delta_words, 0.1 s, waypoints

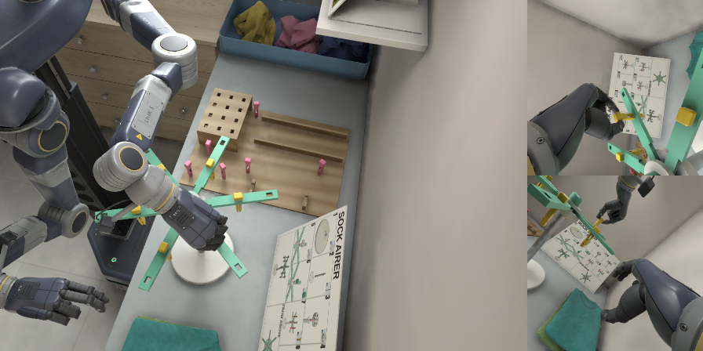R -332 842 187, 56 81 -17, 82 -57 0, 70, tips 15 4 125, 24 89 126, 6 89 125, -10 40 66, -21 39 60. L -74 748 309, 40 87 28, -62 4 78, 7, tips 15 -30 124, 16 -61 125, 7 -44 66, -10 -41 59, -21 -40 54. Base. Camera 1893, 3 86 51, 100 -3 0

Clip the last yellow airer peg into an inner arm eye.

R away 1 tipaway 0 open 1t500499500i500500500m500500500r500500499l499501499 L down 10 tipaway 0 close 7t501496499i501506498m500500500l500500500 B501500500
